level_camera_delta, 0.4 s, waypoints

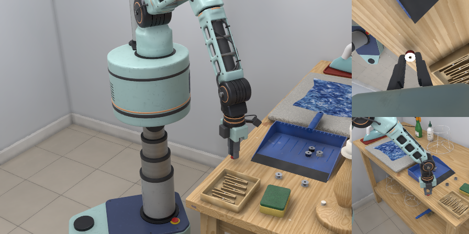R 153 758 1176, 0 100 -1, 44 -1 -90, 19. Camera 776, -2 46 89, 100 4 0

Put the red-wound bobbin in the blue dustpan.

R603449523501554500481
